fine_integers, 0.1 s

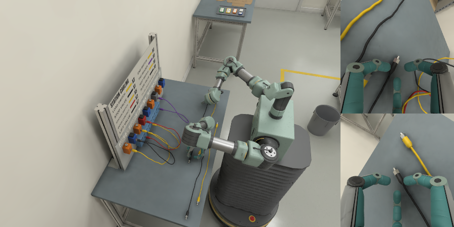R 420 -375 29, 19 -65 -73, -21 70 -68, 32, tips 0 -24 132, 20 12 132, -21 12 133. L 423 157 29, 24 64 -73, 26 68 68, 34, tips 0 25 132, 21 -12 133, -22 -13 133. Base. Camera 265 911 1299, 23 -62 -75, -95 -31 -3
42000,-37497,2877,-4041,28040,-11031,3153,0,-2404,13229,2033,1182,13233,-2063,1174,13257,42342,15733,2931,5006,27593,10915,3367,0,2491,13232,2123,-1212,13272,-2181,-1255,13265,0,0,0

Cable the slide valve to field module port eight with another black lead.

42396,-39135,1245,-3986,28061,-11031,3113,0,-2405,13230,2091,1249,13223,-2034,1192,13251,42872,16767,1351,5388,27438,10864,3367,0,2488,13310,2127,-1225,13265,-2193,-1253,13258,1,-3,0
